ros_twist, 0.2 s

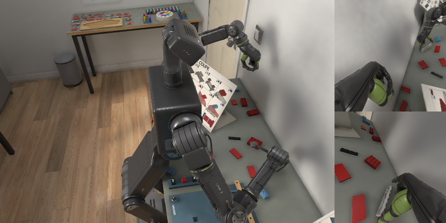R 449 -112 52, -4 4 -100, 70 71 0, 72, tips 15 -13 123, 15 106 124, 7 43 74, -10 41 66, -21 39 60. L 445 270 324, 0 -1 -100, -77 64 -1, 0, tips 17 -42 106, 19 -51 108, 7 -45 63, -10 -42 57, -21 -42 52. Base. Camera -71 -759 1061, 6 73 -68, 99 -13 -5

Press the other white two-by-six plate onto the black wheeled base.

right_twist: {linear: {x: 0.001, y: -0.004, z: 0.002}, angular: {x: 0.50, y: 0.49, z: 0.00}}
right_gripper: {position: 0.072}
right_thumb: {thumb_x: 0.000, thumb_y: 0.000, thumb_z: 0.000}
right_index: {index_x: 0.000, index_y: 0.000, index_z: 0.000}
right_middle: {middle_x: 0.000, middle_y: 0.000, middle_z: 0.000}
right_ring: {ring_x: 0.000, ring_y: 0.000, ring_z: 0.000}
right_little: {little_x: 0.000, little_y: 0.000, little_z: 0.000}
left_twist: {linear: {x: 0.001, y: -0.002, z: 0.000}, angular: {x: 0.00, y: 0.00, z: 0.00}}
left_gripper: {position: 0.000}
left_thumb: {thumb_x: 0.000, thumb_y: 0.000, thumb_z: 0.000}
left_index: {index_x: 0.000, index_y: 0.000, index_z: 0.000}
left_middle: {middle_x: 0.000, middle_y: 0.000, middle_z: 0.000}
left_ring: {ring_x: 0.000, ring_y: 0.000, ring_z: 0.000}
left_little: {little_x: 0.000, little_y: 0.000, little_z: 0.000}
cmd_vel: {linear: {x: 0.000, y: 0.000}, angular: {z: 0.00}}
